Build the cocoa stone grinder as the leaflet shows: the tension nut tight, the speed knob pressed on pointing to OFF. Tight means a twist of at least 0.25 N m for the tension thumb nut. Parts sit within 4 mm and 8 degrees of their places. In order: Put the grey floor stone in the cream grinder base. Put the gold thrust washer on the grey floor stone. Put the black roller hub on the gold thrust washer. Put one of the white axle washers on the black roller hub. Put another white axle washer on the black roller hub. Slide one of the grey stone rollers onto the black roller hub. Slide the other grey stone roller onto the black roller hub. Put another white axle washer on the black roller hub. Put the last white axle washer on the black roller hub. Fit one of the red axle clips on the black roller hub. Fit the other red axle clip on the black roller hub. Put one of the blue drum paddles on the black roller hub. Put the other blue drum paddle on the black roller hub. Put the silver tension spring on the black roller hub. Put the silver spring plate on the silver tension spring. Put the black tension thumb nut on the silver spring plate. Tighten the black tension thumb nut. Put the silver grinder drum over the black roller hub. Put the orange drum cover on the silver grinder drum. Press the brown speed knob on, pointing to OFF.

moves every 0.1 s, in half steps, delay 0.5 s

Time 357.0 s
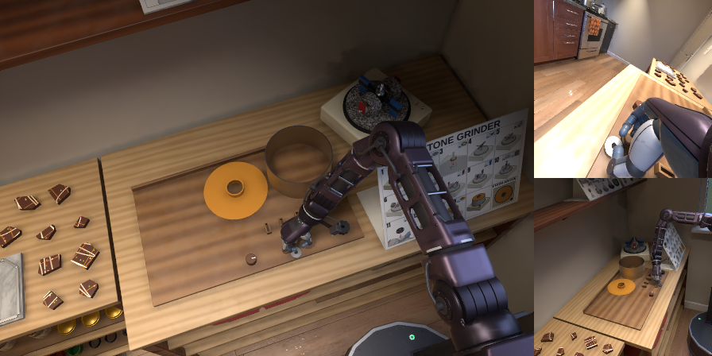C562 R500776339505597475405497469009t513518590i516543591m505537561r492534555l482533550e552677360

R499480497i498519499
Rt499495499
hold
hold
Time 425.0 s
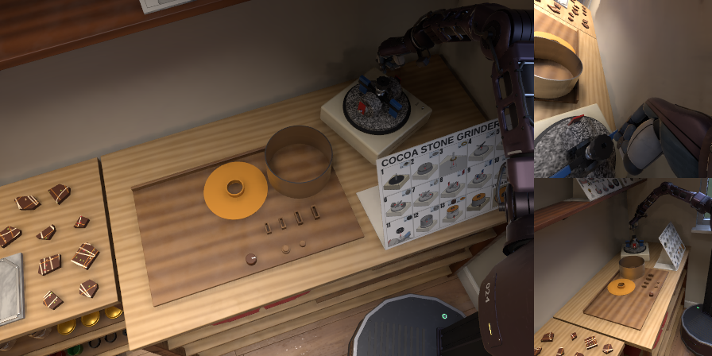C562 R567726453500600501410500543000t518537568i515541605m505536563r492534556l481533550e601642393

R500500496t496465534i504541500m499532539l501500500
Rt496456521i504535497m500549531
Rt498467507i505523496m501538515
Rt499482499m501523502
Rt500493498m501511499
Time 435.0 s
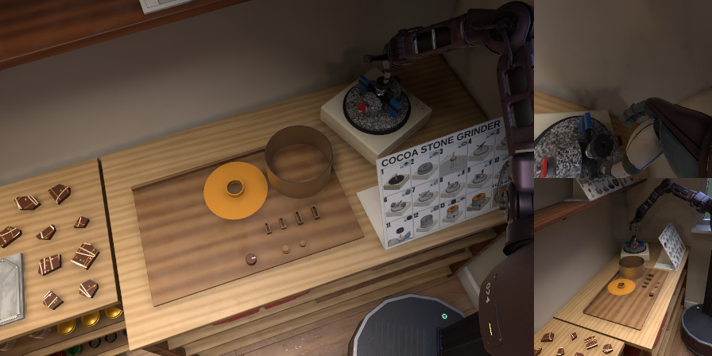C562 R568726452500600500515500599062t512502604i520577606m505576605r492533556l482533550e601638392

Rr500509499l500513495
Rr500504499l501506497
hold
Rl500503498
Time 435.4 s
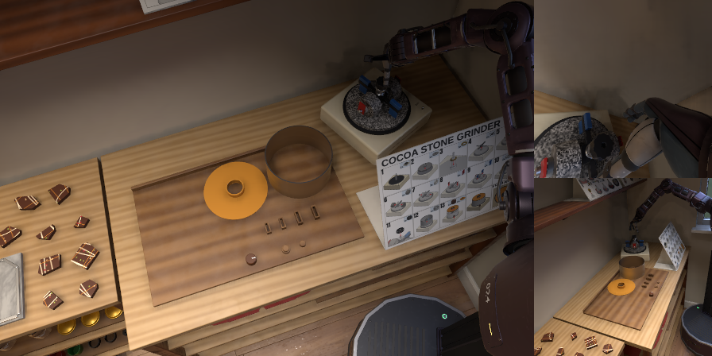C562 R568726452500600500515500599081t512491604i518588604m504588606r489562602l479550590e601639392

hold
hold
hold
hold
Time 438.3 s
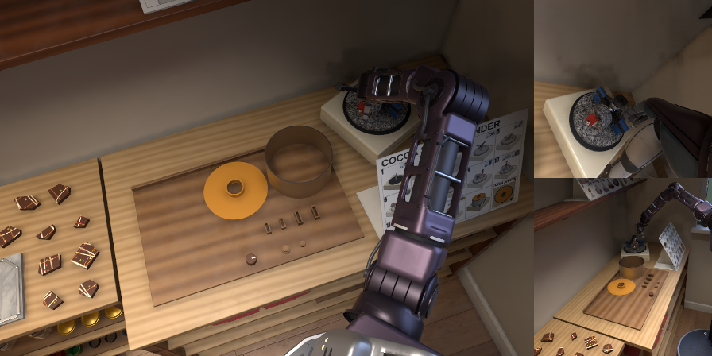C562 R554726421500600500551500586081t512489603i518589604m503590606r489590602l477587586e565639354

B526524479
B520519483
B514513488
B509508493
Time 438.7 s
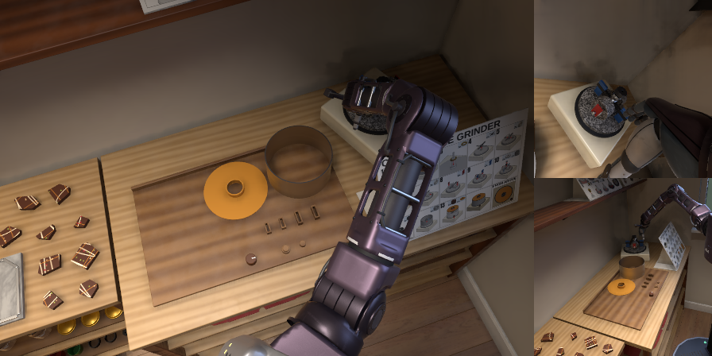C562 R548726414500600500560500580081t512489603i518589604m503590606r489590602l477587586e552639346

hold
hold
hold
hold
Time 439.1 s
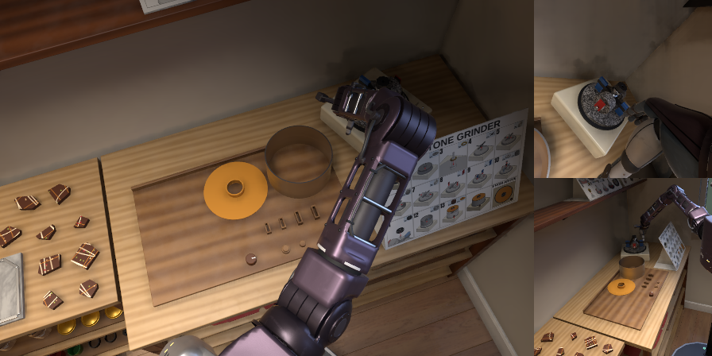C562 R545726410500600500565500576081t512489603i518589604m503590606r489590602l477587586e543639342

hold
hold
hold
hold
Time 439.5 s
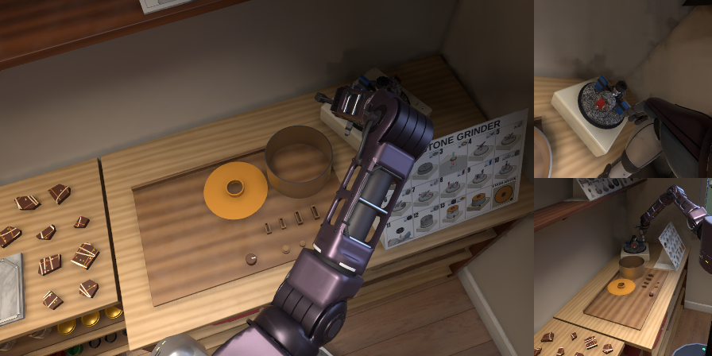C562 R545726410500600500565500576081t512489603i518589604m503590606r489590602l477587586e541639341

R488506489506490498500t500513502i500489502m500492500r500491500l500493503
R474514479512480497500t500517501i500484501m500488499r500487500l500490505
R460518468517472496500t500515501i500485501m500489500r500488500l500490505
R454520463519468497500t500511500i500489500m500488500r500488500l500488502
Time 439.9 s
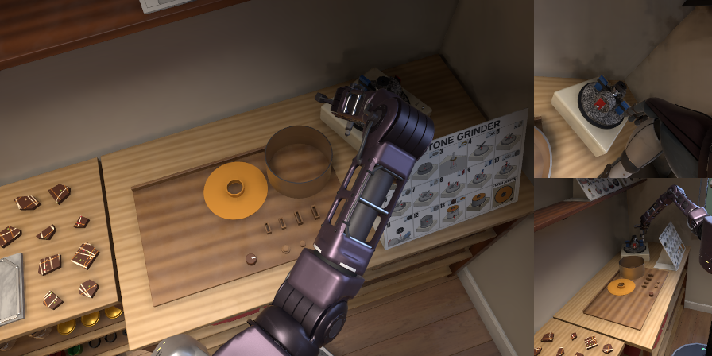C562 R544726410500600500565500576081t512489603i518589604m503590606r489590602l477587586e541638341

R452524459521466496500t500512500i500488500m500488500r500488500l500489501
R452526462521466496500t500512500i500489500m500488500r500488500l500489500
R453526464521466496500t500504500i500495500m500488500r500490500l500497500
R454526466521464496500t500503500i500496500m500495500r500495500l500497500
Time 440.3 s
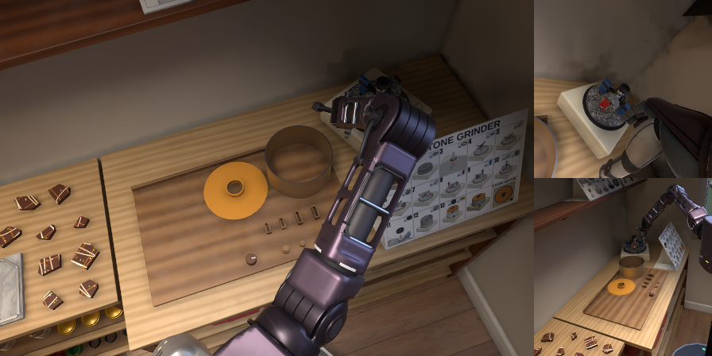C562 R542728408501600505558495581064t512502605i517577606m503581605r490580602l477578590e541637340

R454524466521464496500t500499500i500499500r500497500l500498500
R452526467522464498500t501508498i500494499m500500499
R454526466522466498500t500503500i500499500m500498500r500499500
R457526466521466496500t501508499i500495499m500497500r500499500
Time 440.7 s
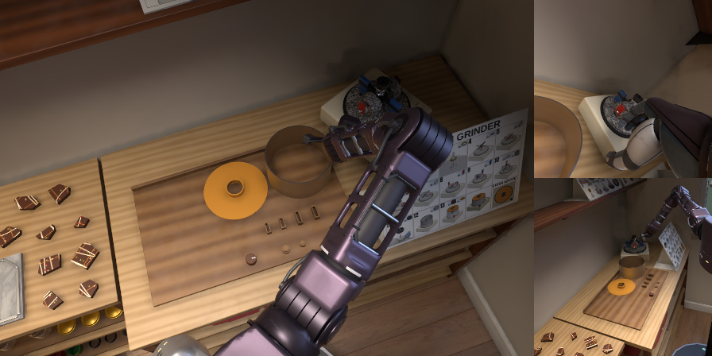C562 R532733400501598520538481591037t512515605i517563606m503567605r490566602l477565592e548641337

R457524466521466496500t500498500i500502500m500498500
R456526464521466496500t500498500m500499500
R457526466521466496500
R457526466521466496500
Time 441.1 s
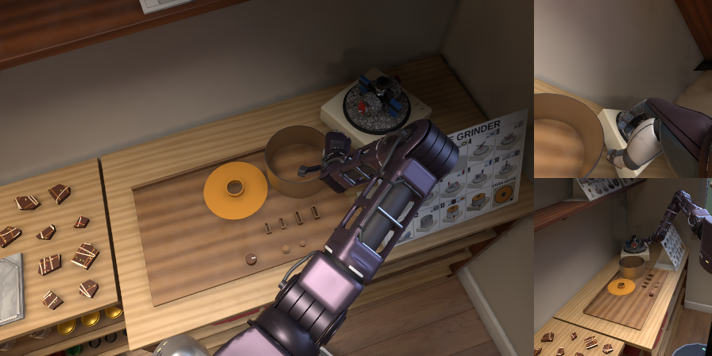C562 R523738394496594535514466593030t513518604i517559605m503563605r490562602l477563592e552648337

R462522470518470498500
R472516475513476499500
R484508486
R494502494503496498500
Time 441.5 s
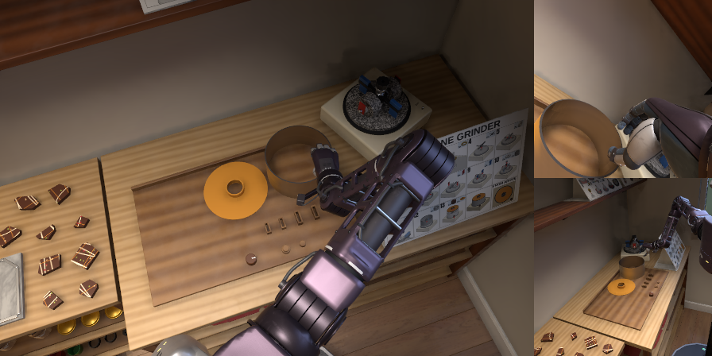C562 R515743387489588547491452587029t513519604i517560605m503560605r490561602l477563592e554657338

hold
R499500498500500500500
hold
hold
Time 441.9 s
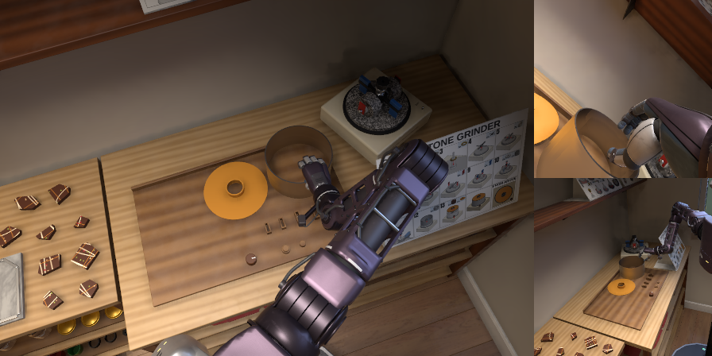C562 R508747382481582554474443578030t513518604i517561605m503560605r490561602l477563592e554665338

R504534500
R511564498
R509568496500502500500
R505552497
R499540498
R497534499
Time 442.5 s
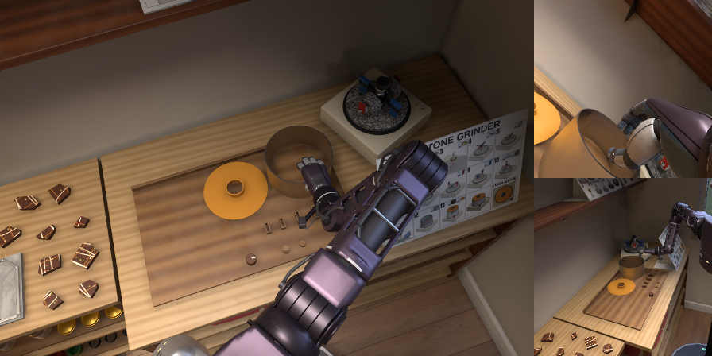C562 R508747382481582554473443577030t513518604i517561605m503560605r490561602l477563592e554666338

R497520499
hold
R499500498
hold
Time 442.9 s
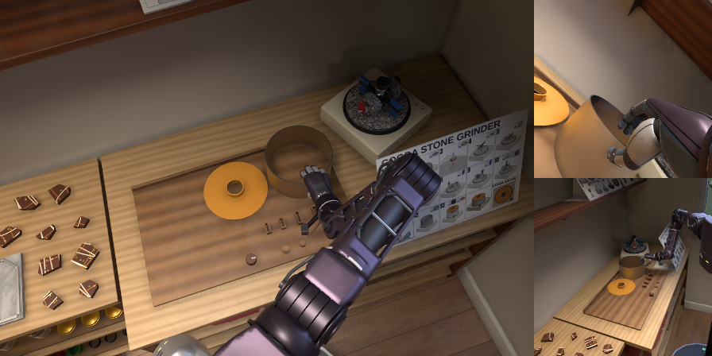C562 R509758382481582554474443578030t513518604i517561605m503560605r490561602l477563592e554677338

hold
Rt500504500i500496500m500495500r500495500l500496500
hold
Ri500496500m500495500r500495500l500496500
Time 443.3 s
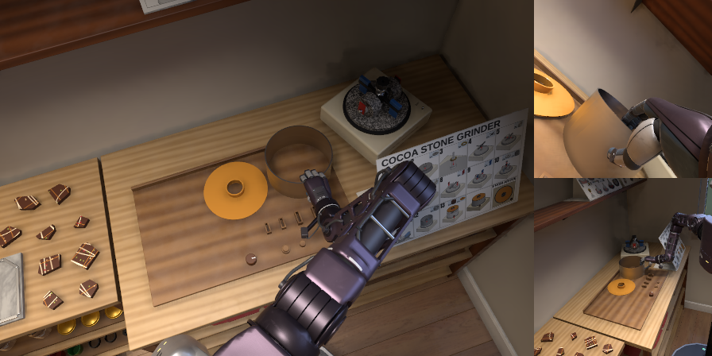C562 R509764382481582554474443578030t513518604i517561605m503560605r490561602l477563592e553682337

Rt500503500i500496500m500495500r500495500l500495500
Rt500503500i500496500m500495500r500495500l500499500
Rt500503500i500496500m500495500r500495500
Rt500503500i500496500m500495500r500495500l500501500
Rt500503500i500496500m500495500r500495500
Rt500504500i500496500m500495500r500495500
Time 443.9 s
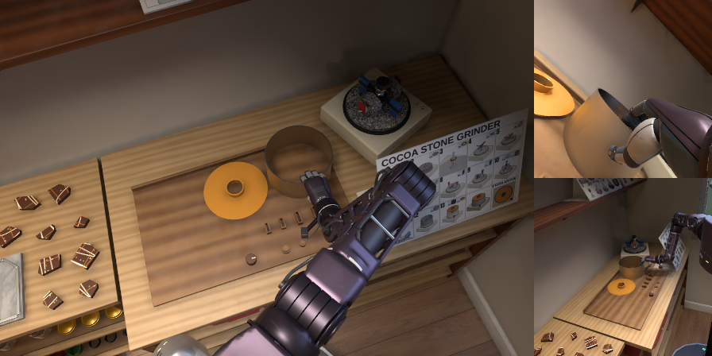C562 R509764382481582554474443578023t513521604i517557605m503556605r490557602l477560592e553682337

Ri500501500m500495500r500500499
Rt499504500m500495500r500501499
Rt499504500m500499500
Rt500504500
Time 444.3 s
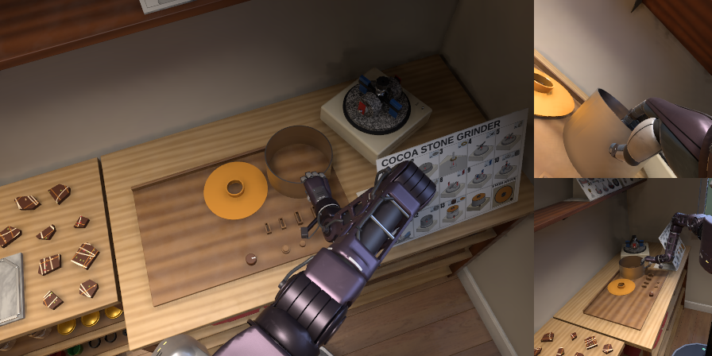C562 R509764382481582554474443578014t513525604i517553605m503550605r490551602l477559592e553682337

Rt500504500
Rt500504500
Rt500504500
Rt501505498i500497499m500496498l500499500
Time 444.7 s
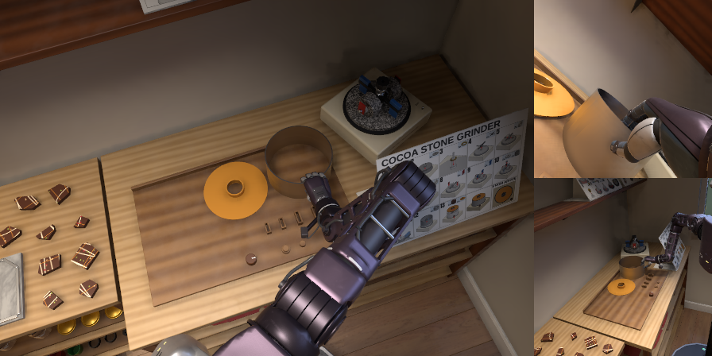C562 R509764382481582554474443578008t513529604i517552605m503545606r489549602l477559592e553682337

Rt502517492i500490497m501493496r500498499
Rt504528484i499484494m501489494r501496499l500498499
Rt504529483i499484494m501488494r501495498l501497499
R497488499
R497468499
R497452499i500487494l500498500
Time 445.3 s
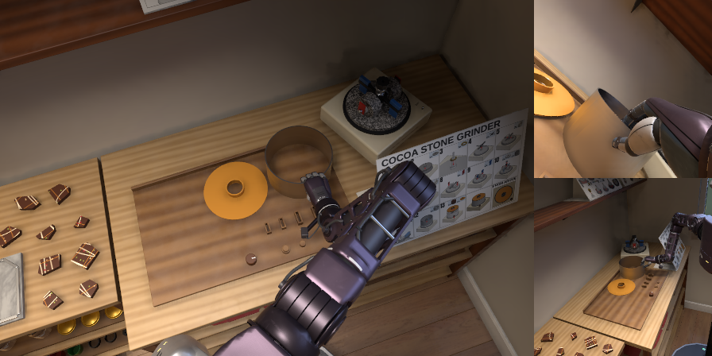C562 R509764382481582554474443578003t513534605i517553605m503546606r489550602l477559592e553682337

R499444498
R501454497
R499474498
R499490498
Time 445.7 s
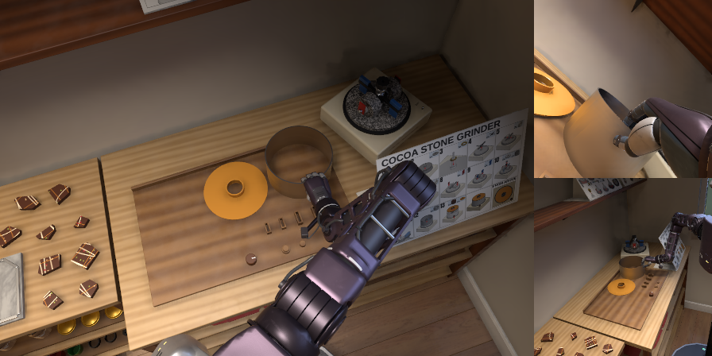C562 R509764382481582553474443578000t513536603i517549604m503544606r490549601l477558591e553681337

hold
hold
R508472512504506500500
R517446527506514498500
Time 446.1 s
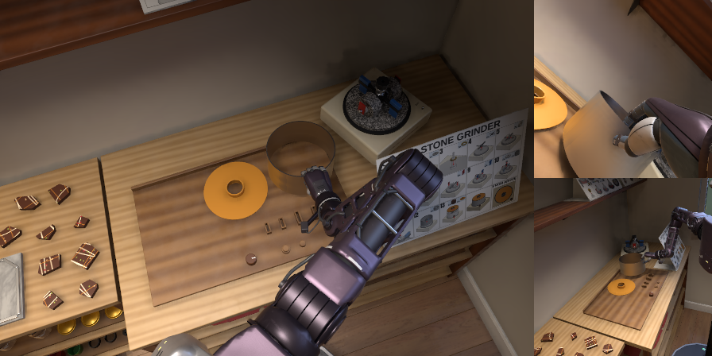C562 R509755382482583553474444579000t514536603i516550604m503544606r490548601l477557591e554672338

R528424539507520500500
R533416543506524498500t502528483m502489493r500497499
R535410546506526498500
R536408548506526498500
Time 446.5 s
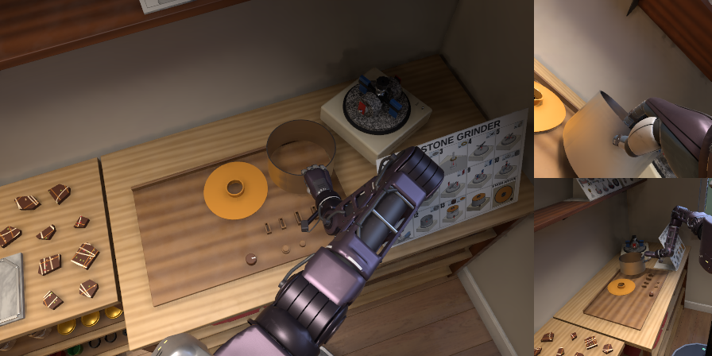C562 R509754382481583553474444579000t514536603i516550604m503544606r490548601l477557591e554671338

R538408547504526500500
R538410547506526498500e489430486
R537416550505528497500
R539426556505530497500
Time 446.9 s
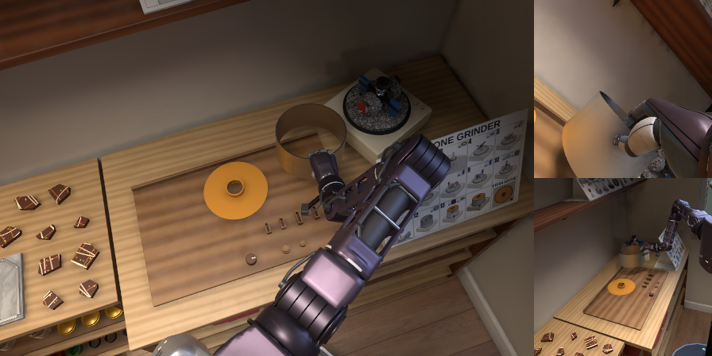C562 R515741389489582556484443580000t514536603i516550604m502544606r490548601l477557591e554659338

R546436563505532497500t501528483r500497499l499498500
R551452567505534497500
R552466569505536497500e489518519
R550478570507538496500e489534526
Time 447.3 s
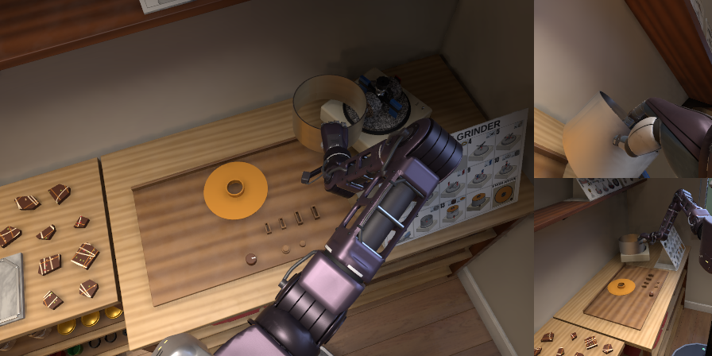C562 R523723400500581558498442581000t514536603i516550604m502544606r490548601l477557591e553644335

R548488571507538496500
R546494568507536496500
R544498557505530497500
R539498542505524497500
